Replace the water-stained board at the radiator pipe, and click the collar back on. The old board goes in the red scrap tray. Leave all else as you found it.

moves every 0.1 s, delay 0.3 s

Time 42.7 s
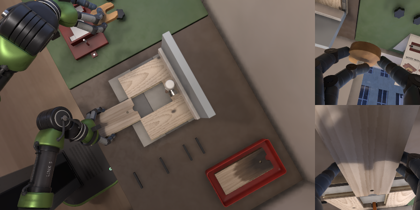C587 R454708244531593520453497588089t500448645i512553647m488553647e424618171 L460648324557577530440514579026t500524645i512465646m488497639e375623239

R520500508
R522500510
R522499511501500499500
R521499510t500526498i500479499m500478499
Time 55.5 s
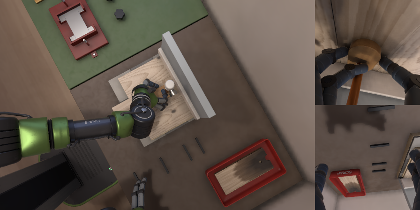C587 R498679181529594519452497588126t500425645i512574646m488574646e411622126 L506703275546586523440510580033t500528645i512461646m488494639e417608238

Lt500510499i500504500m500487501
Li500506500m500500501
Lt500503500i500507500m500507500
Lt500500501
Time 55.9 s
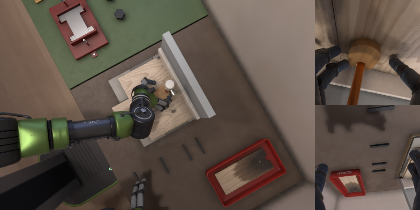C587 R498679181529594519452497588126t500425645i512574646m488574646e411622126 L506703274546586523441510580074t500546645i512450647m488458646e417608238

Lt500498501i500504500
Lt500497501
Lt500495501
Lt500495501
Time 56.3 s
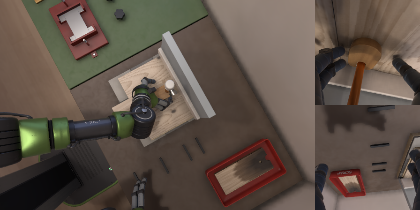C587 R498679181529594519452497588126t500425645i512574646m488574646e411622126 L506703274546586523441510580075t500550645i512457647m488458647e417608238

Lt500494501
Lt500494500
Lt500494500
Lt500494500
L498501499
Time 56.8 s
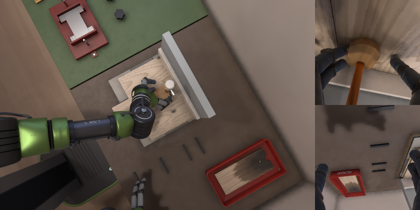C587 R498679181529594519452497588126t500425645i512574646m488574646e411622126 L505703275546586524440510580070t500546646i512459647m488459646e417608238

L497497498
L495491497t500501500i500497500m500497500
L490482494500500499500t500503500
L483474490500500498500t500505500
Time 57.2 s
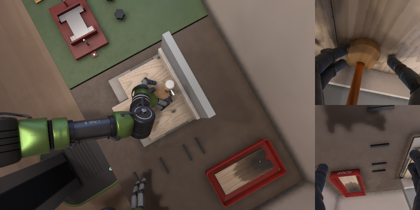C587 R498679181529594519452497588126t500425645i512574646m488574646e411622126 L505703274546586523440510580064t500540646i512459647m488459646e417608238

L472471484502499495500t500512500i500490500m500490500
L464472478503498492500t500505500i500497500m500497500
L461476476504498490500t500511500i500490500m500490500
L463479477504498490500t500504500i500496500m500496500
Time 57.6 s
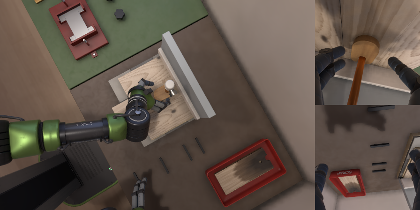C587 R498679181529594519452497588126t500425645i512574646m488574646e411622126 L502697272547585523440511580070t500543646i512456647m488456646e409613237

L471485483504499492500t500512500i500488500m500488500
L480490488t500517500i500483500m500483500
L489494494t500521500i500484501m500484501
L495497497501500499500t500515499i500486500m500487500
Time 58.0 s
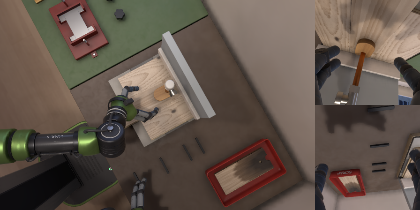C587 R498678181529594519452497588126t500425645i512574646m488574646e411622126 L490688265555579528440513579088t500553646i512448647m488447647e388621233

Li500492499m500492499
hold
Lm500498500
Lm500499500
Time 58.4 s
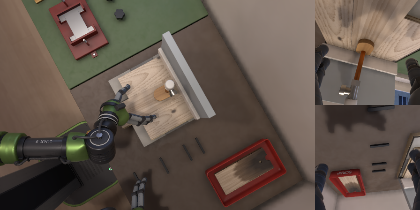C587 R498679181529594519452497588126t500425645i512574646m488574646e411622126 L486687263557577530440513579126t500574646i512428647m488428647e381623232

hold
hold
hold
hold
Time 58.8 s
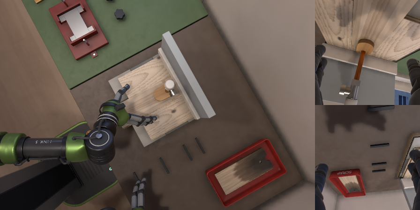C587 R498679181529594519452497588126t500425645i512574646m488574646e411622126 L486686262557577530440513579126t500575645i512426646m488426647e381623232

hold
hold
hold
hold
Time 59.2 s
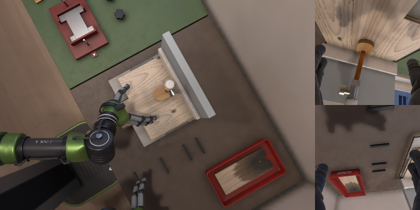C587 R498679181529594519452497588126t500425645i512574646m488574646e411622126 L486687262557577530440513579126t500575645i512426646m488426647e381623232

done
